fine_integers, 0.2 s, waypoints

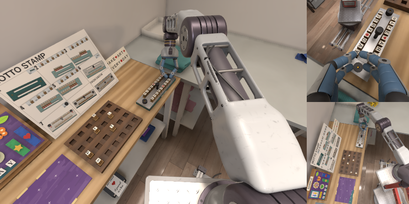R 895 134 31, -57 0 -82, 0 100 0, 5, tips 18 -10 147, 18 11 147, -18 20 147, -18 -20 147. Base. Head 2 52. Camera 278 193 578, 61 2 -79, 4 -100 0
89487,13450,3139,55,-25331,-9,506,1841,-978,14662,1842,1128,14653,-1842,1995,14666,-1842,-1969,14655,0,0,0,404,9095

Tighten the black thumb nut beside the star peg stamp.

89488,13447,3042,51,-25319,-7,0,1841,-478,14663,1842,628,14653,-1842,1909,14706,-1842,-1883,14618,1,3,1,424,9095
